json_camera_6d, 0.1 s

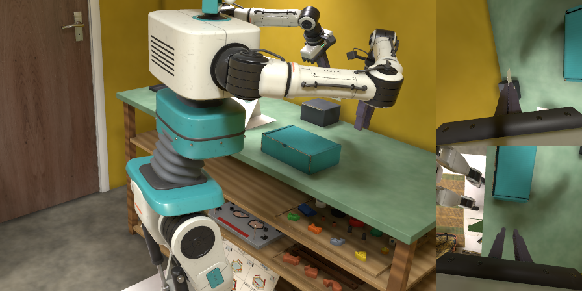R 435 -63 1509, -10 89 44, 79 -20 58, 22. L 398 -253 1822, 38 65 66, -67 68 -29, 0. Base. Camera 722, 4 -92 -40
{"right": {"position": [0.435, -0.063, 1.509], "rotation": [-0.604, -0.407, 0.685, 0.791, -0.200, 0.578], "gripper": 0.022}, "left": {"position": [0.398, -0.253, 1.822], "rotation": [0.641, 0.330, -0.693, -0.669, 0.682, -0.295], "gripper": 0.000}, "base": [0.000, 0.000, 0.000]}

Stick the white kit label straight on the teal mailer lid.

{"right": {"position": [0.441, -0.063, 1.523], "rotation": [-0.620, -0.394, 0.679, 0.781, -0.221, 0.584], "gripper": 0.022}, "left": {"position": [0.368, -0.218, 1.773], "rotation": [0.635, 0.330, -0.699, -0.657, 0.706, -0.264], "gripper": 0.000}, "base": [0.000, 0.000, 0.000]}
